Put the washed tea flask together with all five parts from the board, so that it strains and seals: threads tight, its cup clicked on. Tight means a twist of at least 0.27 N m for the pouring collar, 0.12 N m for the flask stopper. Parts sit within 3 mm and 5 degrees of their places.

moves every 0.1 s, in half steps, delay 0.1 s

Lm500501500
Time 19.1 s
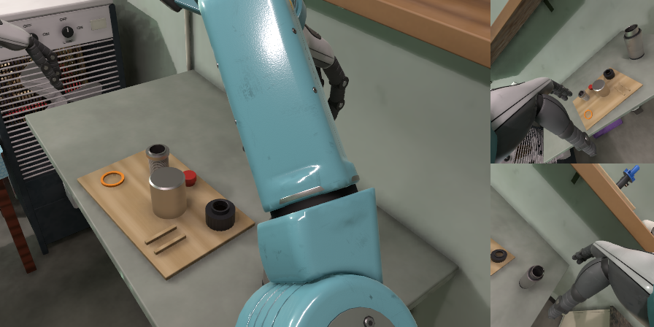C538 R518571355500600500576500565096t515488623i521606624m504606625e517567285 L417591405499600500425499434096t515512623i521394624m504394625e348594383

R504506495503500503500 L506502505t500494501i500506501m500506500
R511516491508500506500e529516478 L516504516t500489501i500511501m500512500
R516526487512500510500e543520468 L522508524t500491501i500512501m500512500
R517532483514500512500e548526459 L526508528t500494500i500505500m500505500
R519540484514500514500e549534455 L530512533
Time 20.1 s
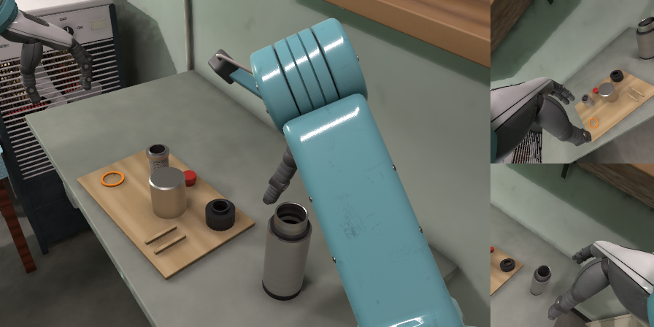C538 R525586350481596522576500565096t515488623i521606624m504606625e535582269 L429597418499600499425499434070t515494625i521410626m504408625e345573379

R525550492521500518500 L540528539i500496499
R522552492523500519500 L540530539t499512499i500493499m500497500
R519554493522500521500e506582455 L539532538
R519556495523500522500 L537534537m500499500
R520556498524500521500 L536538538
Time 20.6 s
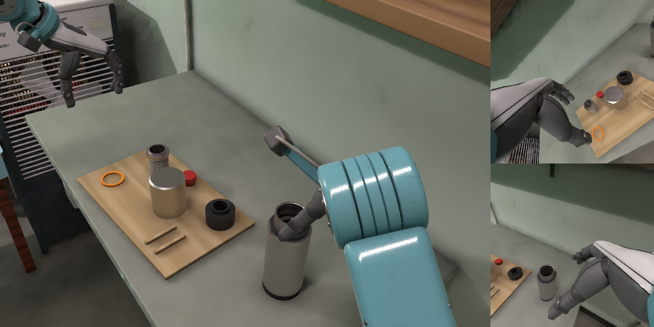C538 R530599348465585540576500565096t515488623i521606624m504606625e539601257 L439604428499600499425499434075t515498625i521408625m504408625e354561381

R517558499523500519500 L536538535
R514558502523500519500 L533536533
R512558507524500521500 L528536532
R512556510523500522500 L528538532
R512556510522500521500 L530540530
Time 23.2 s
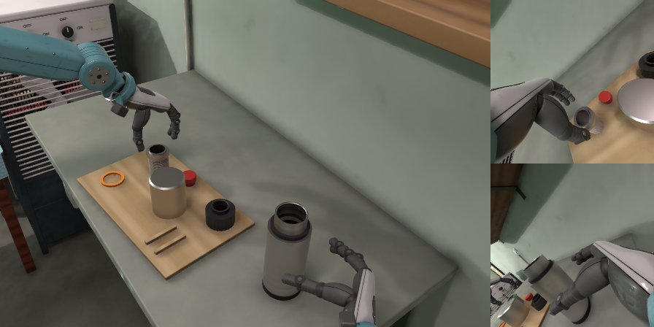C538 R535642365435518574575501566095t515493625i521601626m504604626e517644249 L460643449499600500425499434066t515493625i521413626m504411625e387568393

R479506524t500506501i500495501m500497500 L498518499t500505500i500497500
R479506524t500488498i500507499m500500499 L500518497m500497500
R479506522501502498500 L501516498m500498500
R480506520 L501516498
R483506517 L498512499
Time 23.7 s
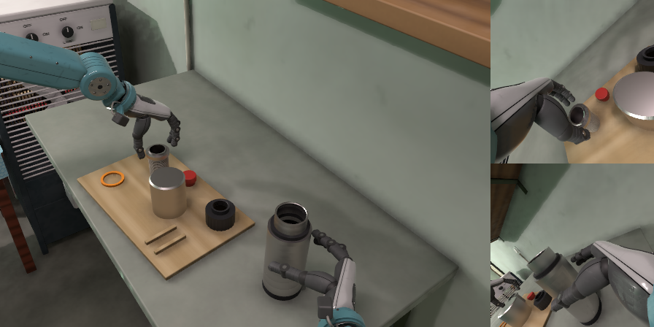C538 R529643371436518574576501565090t515496625i521599626m504601625e514645254 L460648448499600500425499434065t515493625i521413626m504413625e388570394

R487502515 L498510499
R492502509
hold
hold
hold
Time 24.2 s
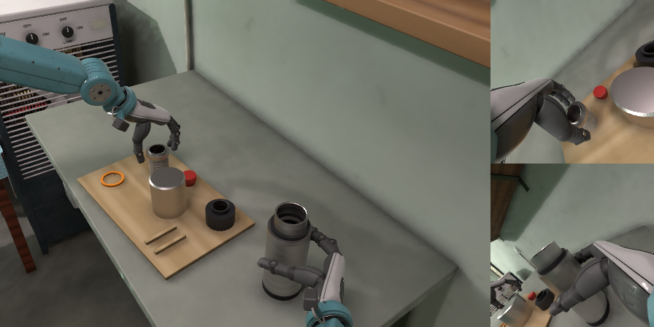C538 R526644374436518575576500565094t515493624i521601626m504601625e512645256 L459650448499600500425499434066t515494625i521413626m504412625e389571394

Rt500505500i500496500m500494501
hold
hold
Rt500504500i500497500m500495500
Rt500504500i500497500
Rt500504500m500496500
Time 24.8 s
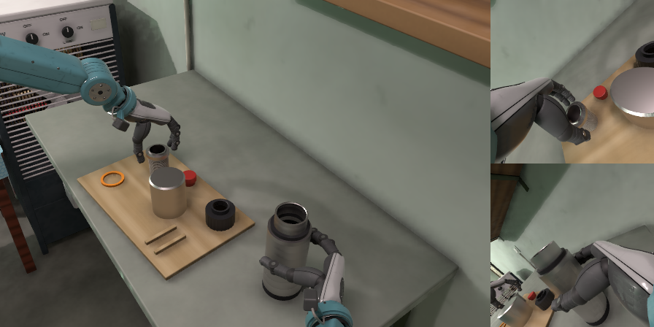C538 R526644374436518575576500565083t515498625i521596626m504595626e512645256 L459650448499600500425499434066t515494625i521413626m504412625e389571394

Rt500504500i500497500m500495500
Rt500504500m500495500
Rt500504500i500497500m500495500
Rt500504500m500500499
Rt500504500i500498500
Rt500499500i500497500m500501500
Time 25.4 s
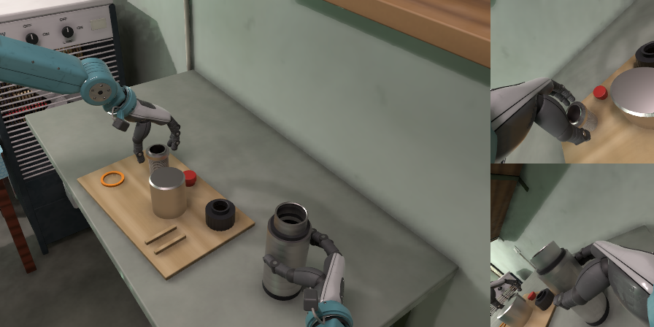C538 R526644374436518575576500565070t515505625i521591626m504589625e512645256 L459650448499600500425499434066t515494625i521413626m504412625e389571394

hold
Ri500502500
Rt501514500i500494500m500495500
Rt502528497i500484500m500490499
Rt503539493i499476498m500487498
Rt502536493m500487498
Rt502537492i499475497m500484497
hold
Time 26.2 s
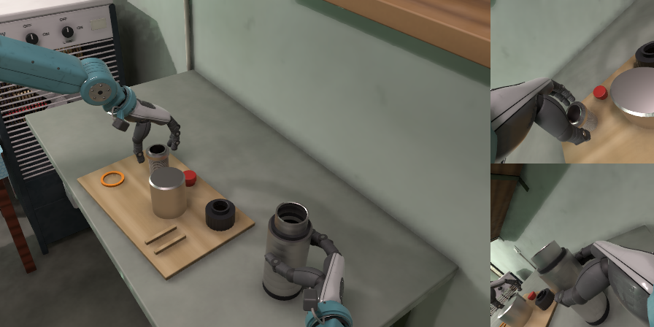C538 R526644374436518575576500565065t515509625i521589626m504589625e512645256 L459650448499600500425499434066t515494625i521413626m504412625e389571394

Rm500485498
hold
hold
L504500501t500498500i500501500m500501500
L506500502t500494500i500504500m500502500
Lt500496500m500505500
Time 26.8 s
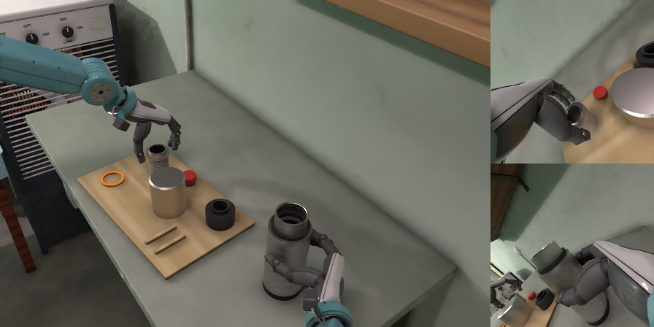C538 R526644374436518575576500565064t515509625i521588626m504588625e512645256 L460650448499600500425499434065t515493625i521413626m504413625e389571394

L502500501t500496500i500504500m500505500
Lt500497500i500505500m500505500
Lt500497500i500505500m500505500
Lt500496500i500505500m500505500
Li500505500m500505500
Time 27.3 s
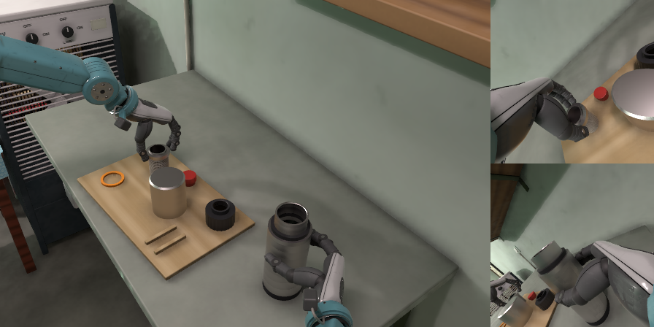C538 R526644374436518575576500565064t515509625i521588626m504588625e512645256 L460650448499600500425499434052t515487625i521421626m504420625e389571394

Lt500496500i500505500m500505500
Lt500501500i500501500m500505500
Lt500499500i500501500m499500500
Lt500494499i500504499m500500499
Lt501487498i500507499m500501499
Lt501485498i500509499m500504499
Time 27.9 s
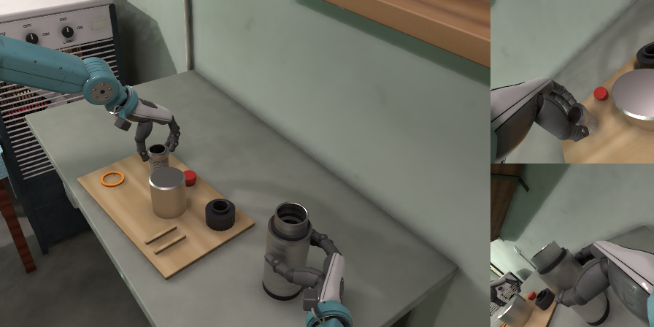C538 R526644374436518575576500565064t515509625i521588626m504588625e512645256 L460650448499600500425499434049t515487625i521423626m504424625e389571394

Lt501487498
Lt500487498i499510498m500506499
Li499510498
hold
L500498500
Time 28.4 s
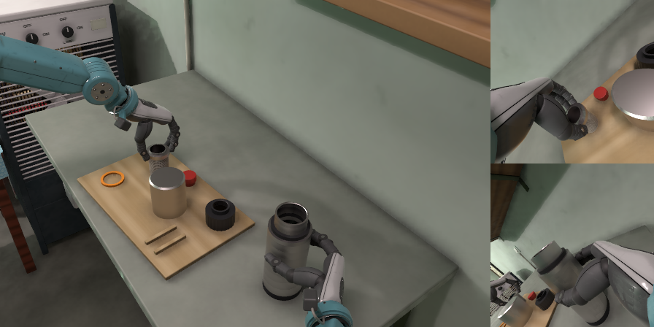C538 R526644374436518575576500565064t515509625i521588626m504588625e512645256 L460650448499600500425499434045t515485624i521424625m504424625e389571394

L500482500
L498462499
L497446497
L494438498
L491434495
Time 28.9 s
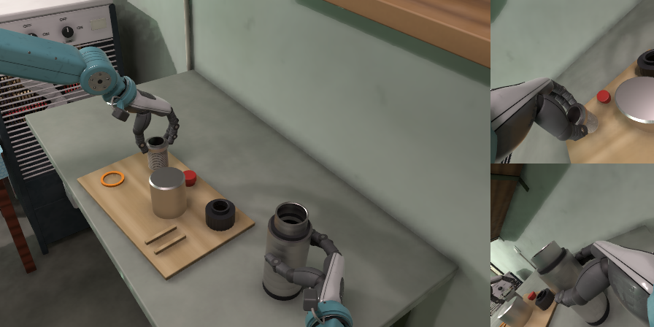C538 R526644374436518575576500565064t515509625i521588626m504588625e512645256 L460643448499600500425499434045t515485624i521425625m504424625e387568393

L489432491497500500500
L483430489
L479428485
L474430478
L471434473
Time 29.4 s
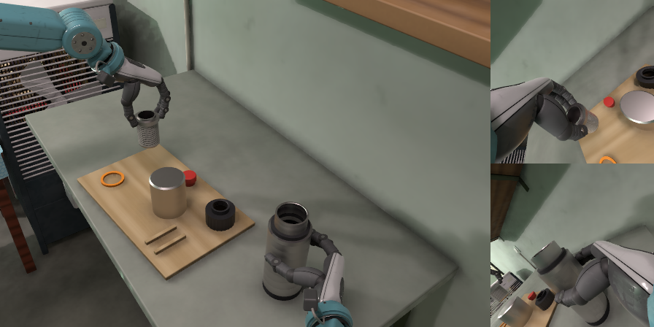C538 R526644374436518575576500565064t515509625i521588626m504588625e512645256 L456625446500600499425499434045t515485624i521425625m504424625e379561390

L468440470
L466448472
L469456471
L474466475
L484482484
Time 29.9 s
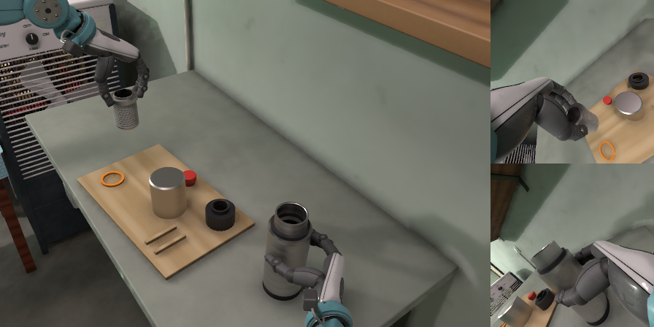C538 R526644374436518575576500565064t515509625i521588626m504588625e512645256 L449610439500600499425499434045t515485624i521425625m504424625e367558386

Rt501537492i500476498
hold
hold
hold
L499498502
L492498504500498500500e497492495
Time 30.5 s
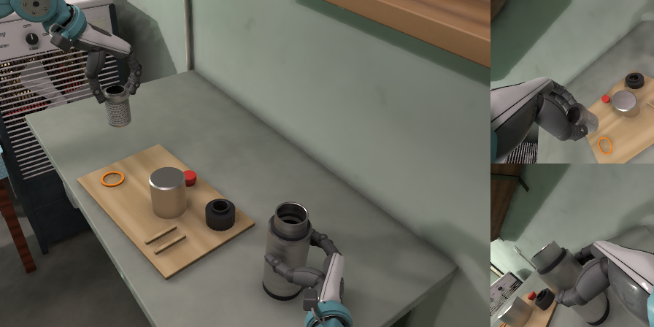C538 R526644374436518575576500565064t515509624i521588626m504588625e512645256 L446607436499600499425499434045t515485624i521425625m504424625e365558385

L483496504500496500500
L475496505500494500500
L466496506500492500500
L458496506502492501500
L454498505502492501500e468510489
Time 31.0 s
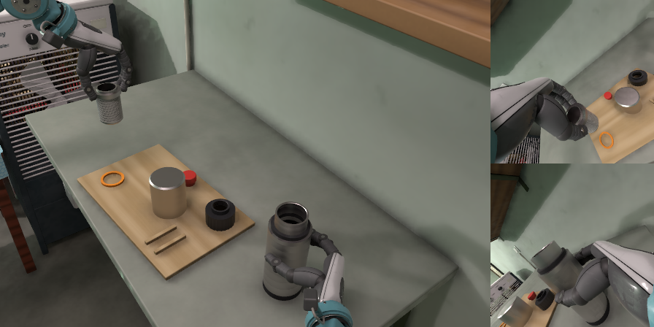C538 R526644374436518575576500565064t515509624i521588626m504588625e512645256 L441606437500600499427499431045t515485624i521425625m504424625e361558383

L452502504500490500500e466512487
L453504500500490500500e465516486
L454508498500490500500e465524489
L458514494499492502500e467530490
L464518490499492502500e468536491
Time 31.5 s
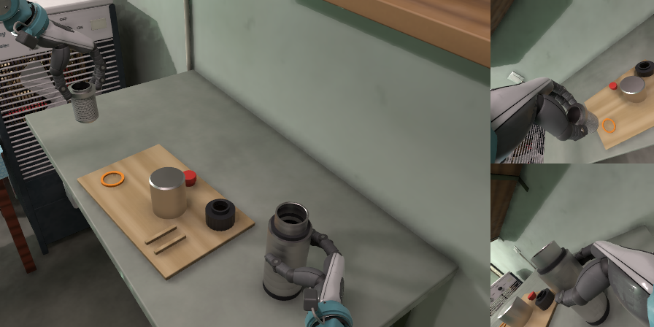C538 R526644374436518575576500565064t515509624i521588626m504588625e512645256 L428607438500600500434500425045t515485624i521425625m504424625e351563380

L474524484e472538492
L488528477e477544496
L505532470500502500500e483568504
L519526469500504500500e497580513
L527518471499506502500e513574516
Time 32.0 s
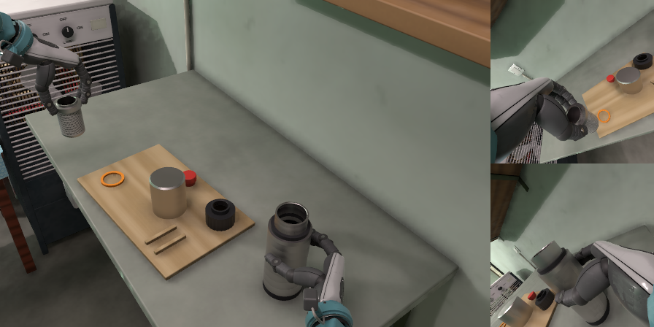C538 R526644374436518575576500565064t515509624i521588626m504588625e512645256 L423613434500600499436499423045t515485624i521425625m504424625e344576379

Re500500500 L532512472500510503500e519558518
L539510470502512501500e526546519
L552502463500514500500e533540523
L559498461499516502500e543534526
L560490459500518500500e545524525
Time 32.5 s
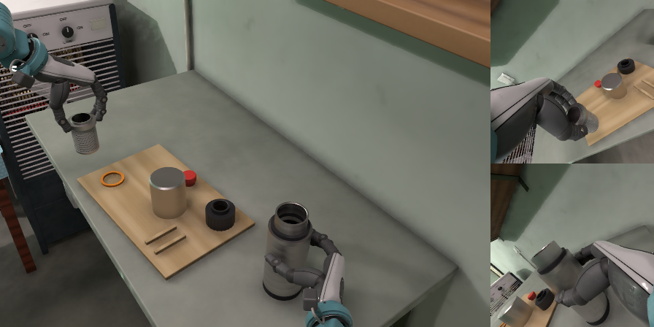C538 R526644374436518575576500565064t515509624i521588626m504588625e512645256 L433617425499600499429499429045t515485624i521425625m504424625e350591384

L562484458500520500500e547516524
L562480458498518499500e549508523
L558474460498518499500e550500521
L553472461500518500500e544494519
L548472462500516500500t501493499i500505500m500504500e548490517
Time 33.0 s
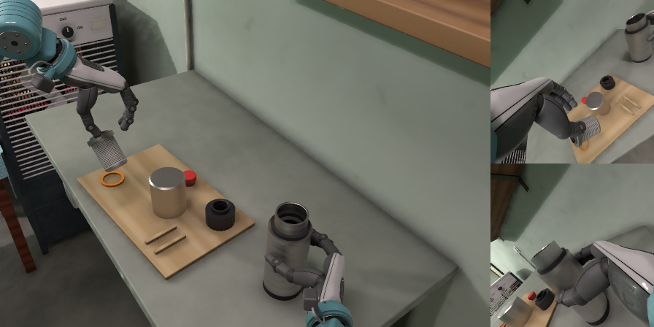C538 R526644374436518575576500565064t515509624i521588626m504588625e512645256 L449612414499600499419499442030t515475623i521432624m504428624e363594390

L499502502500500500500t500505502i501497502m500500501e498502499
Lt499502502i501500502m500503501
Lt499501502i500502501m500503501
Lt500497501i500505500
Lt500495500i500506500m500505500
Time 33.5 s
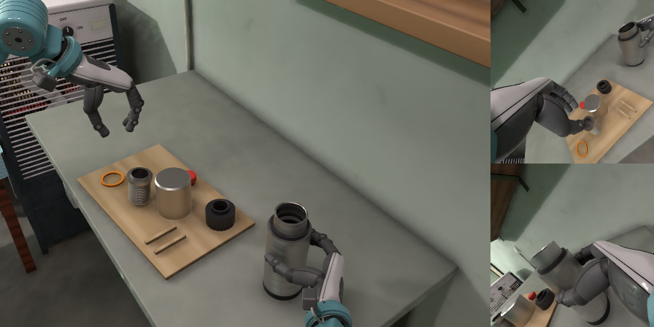C538 R526644374436518575576500565064t514509624i521588626m504588625e512645256 L451611412499600500417499445026t515474624i521434626m504431625e365594391

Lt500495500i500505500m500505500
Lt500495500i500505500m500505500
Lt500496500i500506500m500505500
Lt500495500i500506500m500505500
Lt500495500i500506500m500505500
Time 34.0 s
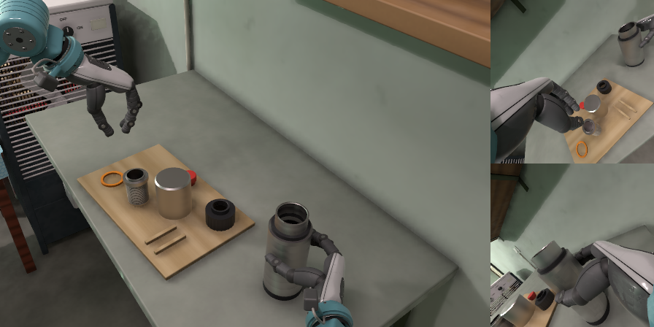C538 R526644374436518575576500565064t514509624i521588626m504588625e512645256 L451611412499600500417499445012t515467625i521442626m504438625e365594391

Lt500495500i500506500m500505500
Lt500495500m500505500
L499502502500498500500t500503500i500494499m500497500
L499508507500496500500t500510500i500485500m500490500
L501518514500496500500t500516500i500481500m500484500
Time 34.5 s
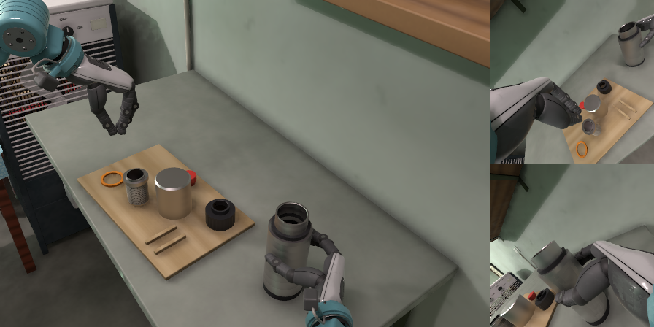C538 R526644374436518575576500565064t514509624i521588626m504588625e512645256 L451611412499600500417499444000t515462625i521448626m504445625e365594391

L500526518500494500500t500518500i500480500m500483500
L500528521500492500500t500519500i500482500m500482500
L499530523500492500500t500519500i500482500m500482500
L501534524500492500500t500515500i500485500m500485500
L500538521501492498500
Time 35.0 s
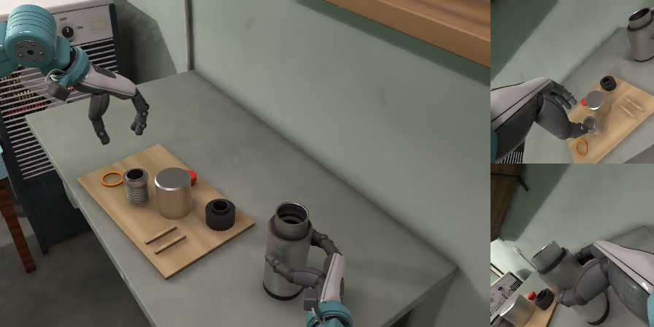C538 R526644374436518575576500565064t514509624i521588626m504588625e512645256 L451617416499600499420499440046t515483625i521423626m504422625e365596391

Rt503537492m501485498 L502540520501494498500
L502540520500494500500
L502542520500494500500
L501544517
L500544513
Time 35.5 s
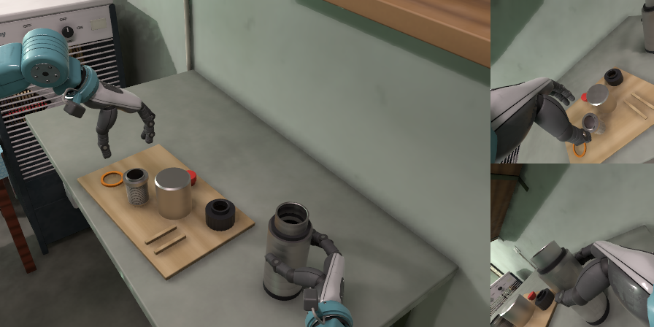C538 R526644374436518575576500565064t515509624i521588626m505588625e512645256 L451628422499600499424499435070t515496625i521411626m504410625e364598390

L501542511
L501540508500498500500
L502538507
L500536506
L500530506
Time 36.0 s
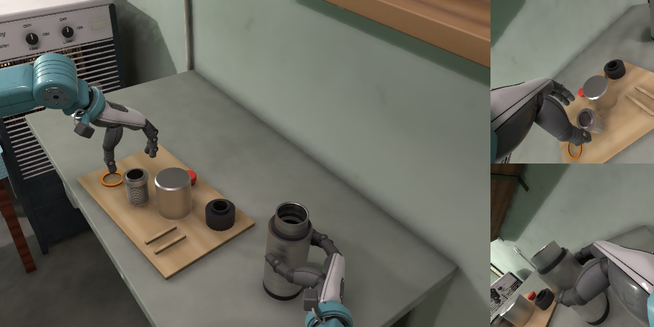C538 R526644374436518575576500565064t515509624i521588626m505588625e512645256 L452639425499600499425499434070t515496625i521411626m504410625e364601390

L502524504
L502514501
hold
hold
hold
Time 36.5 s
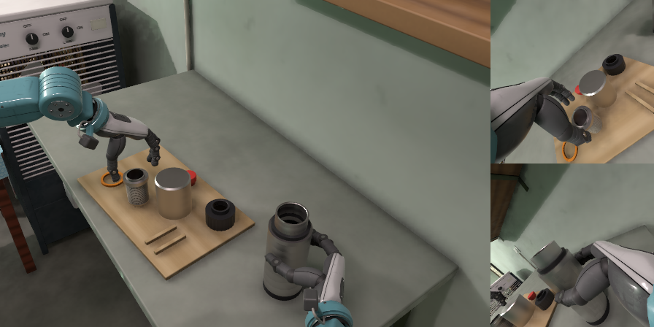C538 R526644374436518575576500565064t515509624i521588626m505588625e512645256 L452644426499600499425499434070t515496625i521411626m504410625e364603389

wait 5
L500504500t500497500i500503500m500503500
L500510500i500501500m500502500
L500516500t500500499
L500520500t500499500m500501500
L500520500t500493500i500505500m500503500
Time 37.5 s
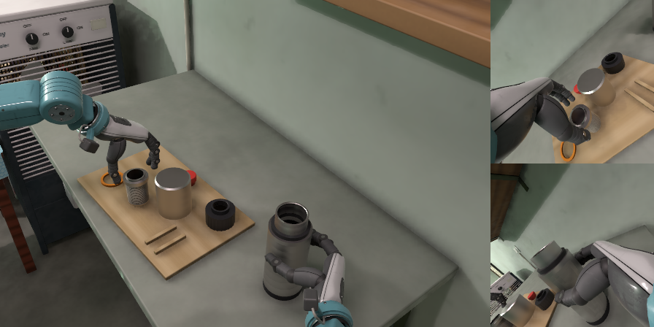C538 R526644374436518575576500565064t515509624i521588626m505588625e512645256 L452647426499600499425499434067t515494624i521412626m504412625e364603389

L500520500t500499500i500499500m500501500
L500520500502502501500t500493500i500503500m500502500
L500520500t500503500i500499500m500499500
L500516500
L499514502
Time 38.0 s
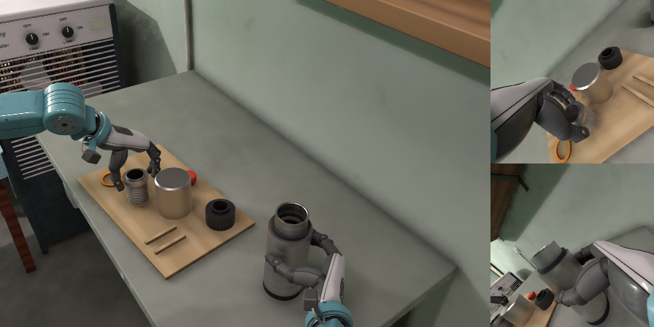C538 R526644374436518575576500565064t515509624i521588626m505588625e512645256 L452652426499600500424499435060t515489625i521414626m504414625e364605389

hold
hold
hold
Lt500496500i500503500m500505500
hold
Lm500505500
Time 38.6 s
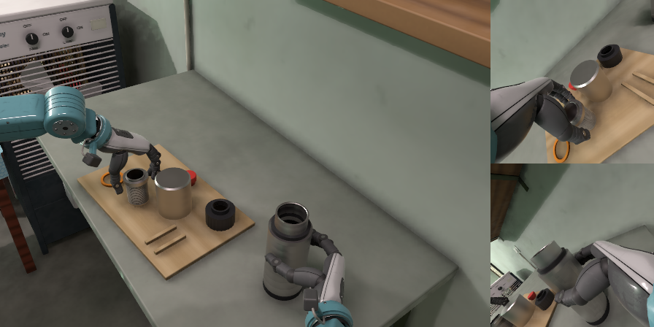C538 R526644374436518575576500565064t515509624i521588626m505588625e512645256 L452653426499600500424499435061t515491625i521415626m504415625e364605389

Lt500496500i500504500m500505500
Lt500496500m500505500
Li500504500m500505500
Lt500496500i500505500m500505500
Lt500496500i500505500m500505500
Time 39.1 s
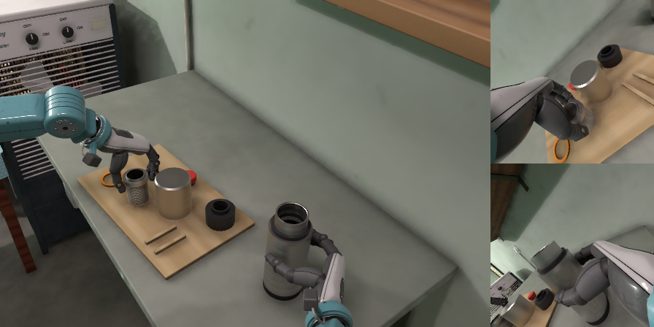C538 R526644374436518575576500565064t515509624i521588626m505588625e512645256 L452653426499600500424499435050t516486625i521420626m504423625e364605389

Lt500496500i500506500m500505500
Lt499496500i500507500m500505500
Lt499496500i500507500m500505500
Lt499500500i500504500m500500499
Lt501494499i500504499m500502499
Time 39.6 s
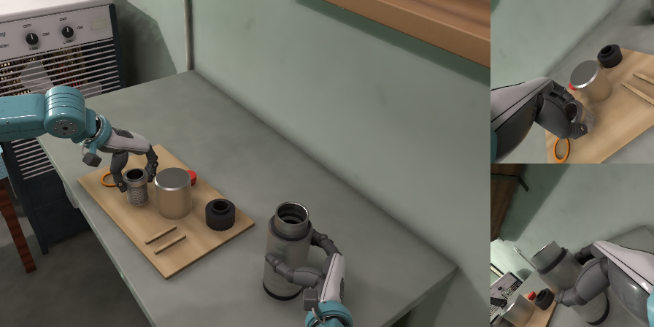C538 R526644374436518575576500565064t515509624i521588626m505588625e512645256 L452653426499600500424499435040t515483625i521427626m504429626e364605389

Lt501487498i500507498m500503499
Lt502482496i499510497m500505498
Lm500505499
Lt501483497i499512497m500507498
Lt501485497
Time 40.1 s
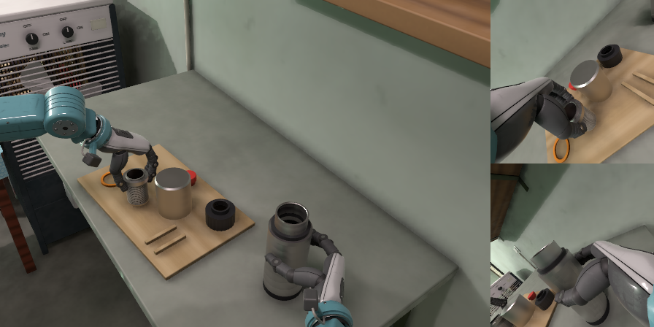C538 R526644374436518575576500565064t515509624i521588626m505588625e512645256 L452653426499600500424499435037t515481624i521427625m504428625e364605389

hold
hold
L498482499
L498464499
L500452500
L501448498e499480504
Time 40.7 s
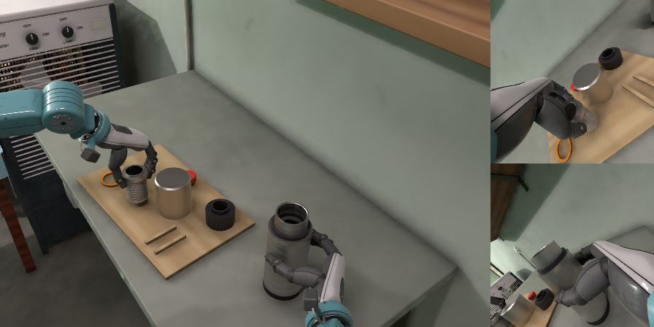C538 R526644374436518575576500565064t515509624i521588626m505588625e512645256 L452650426499600500424499435037t515481624i521428625m503429625e363604389

L500446500498500499500
L500446500
L500446500
L501446498
Rt504537492 L501448498
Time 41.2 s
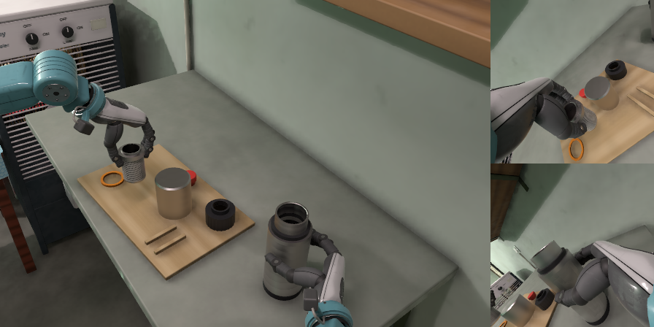C538 R526644374436518575576500565064t515509624i521588626m505588625e512645256 L452636426500600500424499435037t515481624i521428625m503429625e364600390

L504450495
L515452489500502500500
L527452481500506500500
L542454472500508500500
L551454467500510500500
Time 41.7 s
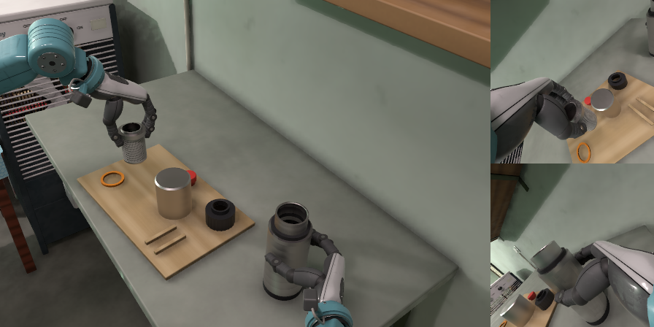C538 R526644374436518575576500565064t515509624i521588626m505588625e512645256 L455622423500600500423499436037t515481624i521428625m503429625e369598392

L559456461500512500500
L566460456500514500500
L570466454500514500500
L571470453501514498500
L568476453501514498500e564490502
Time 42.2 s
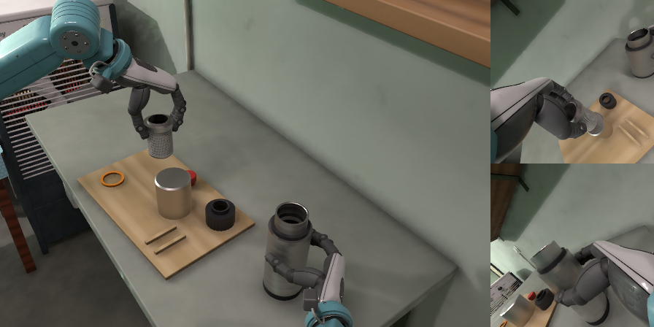C538 R526644374436518575576500565064t516509624i521588626m505588625e512645256 L471611413499600500416499445037t515481624i521428625m503429625e386598395

L566482453500514500500e561488499
L565488458500514500500
L563490459500514500500
L563492459500514500500
L563494459501514498500
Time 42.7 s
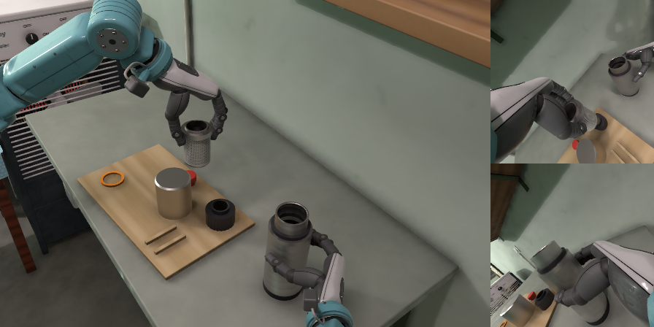C538 R526644374436518575576500565064t516509624i521588626m505588625e512645256 L487607402499600500411499455037t515481624i521428625m503429625e404595395

L562496461501516498500
L559496461501516498500
L558496462498514499500
L557498464498512499500
L554498464500510500500
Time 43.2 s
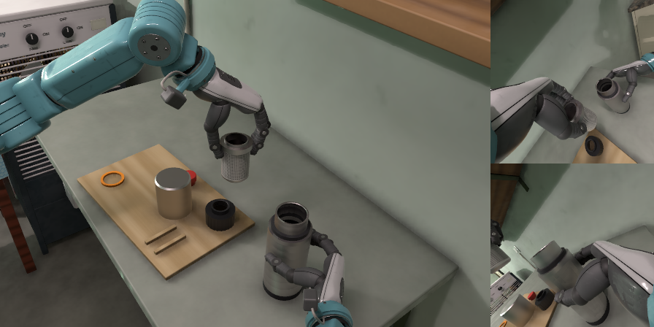C538 R526644374436518575576500565064t516509624i521588626m505588625e512645256 L503606391500600501405500468037t515481624i521428625m503429625e419594390

L549498463501510498500
L545498465501510498500
L541500467500508500500
L539504470500506500500
L534508472
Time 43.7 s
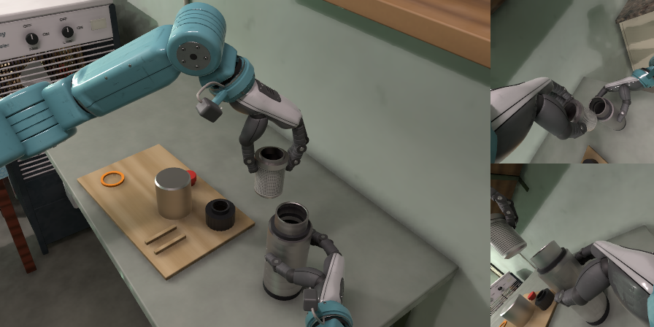C538 R526644374436518575576500565064t516509624i521588626m505588625e512645256 L517605382500600500403500477037t515481624i521428625m503429625e431592385

L530512473501504498500
L526512478
L516510487500502500500
hold
hold
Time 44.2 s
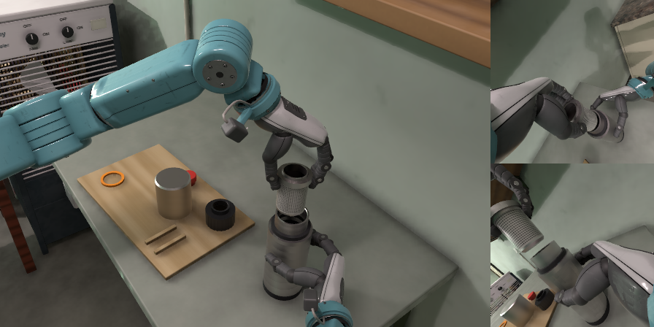C538 R526644374436518575576500565064t516509624i521588626m505588625e512645256 L525608375500600501402500481037t515481624i521428625m503429625e437592380

hold
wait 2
Lt500484497m501506498
hold
hold
L500500500
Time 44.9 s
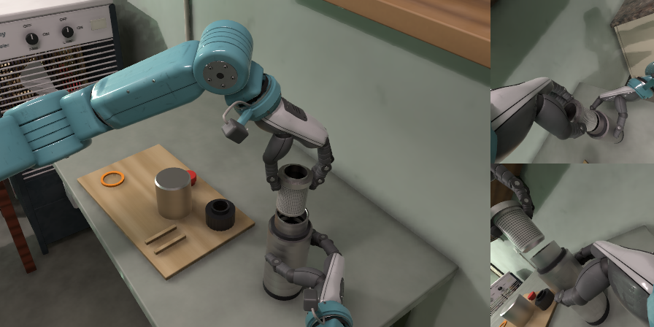C538 R526644374436518575576500565064t516509624i521588626m505588625e512645256 L525608375500600500402500481037t515481624i521428625m504429625e437592380

L501502498501500498500
L501504498e497498503
L501506498503500500500e495498503
L503504500504500498500
L503504500
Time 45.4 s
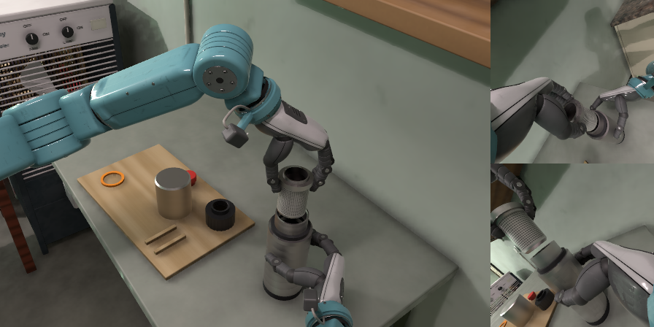C538 R526644374436518575576500565064t516509624i521588626m505588625e513645256 L526609375501600502402501481037t515481624i521428625m504429625e436592381

L501504498501500498500
L501504498501500498500
hold
Rt502537492
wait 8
L500502503
L500504503
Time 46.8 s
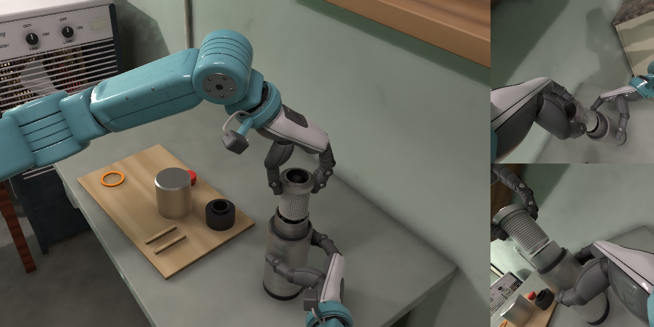C538 R526644374436518575576500565064t515509624i521588626m505588625e513645256 L526610375502600504402502481037t515481624i521428625m504429625e436593381

L499508502
L500510500t502484497
L500512500
L499512502
L499512502
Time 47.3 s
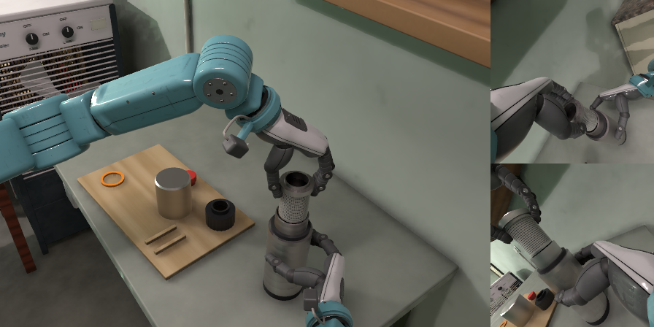C538 R526644374436518575576500565064t515509624i521588626m505588625e513645256 L526612375502600504402502481037t515481624i521428625m504429625e436594381

L500510500
L501510498
L500510497
L498510499
L500510500
